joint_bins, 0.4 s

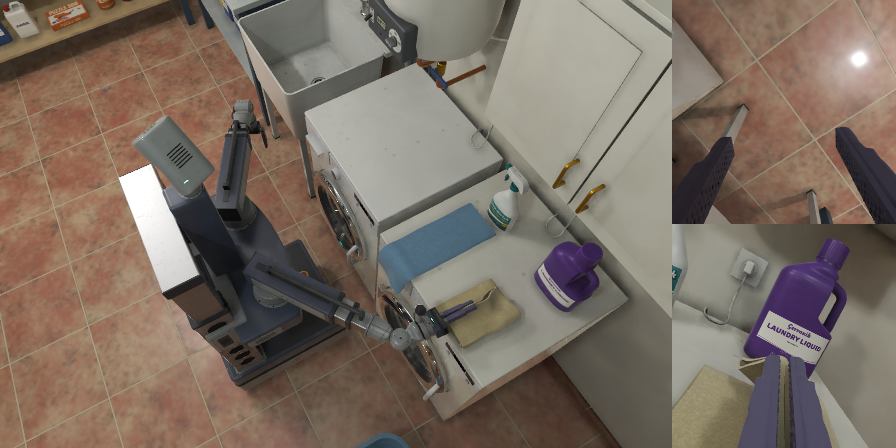R joints 56 34 34 99 -51 63, 546 -579 940, 99 -9 12, -13 -92 37, 6. L joints 60 12 12 0 -90 0, 262 538 674, 0 0 -100, -86 50 0, 80. Torso joints 422. Camera 17 -845 2367, 19 44 -88, 88 -47 -5

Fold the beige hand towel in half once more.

125 123 123 117 128 113 17 128 128 128 128 128 128 255 128
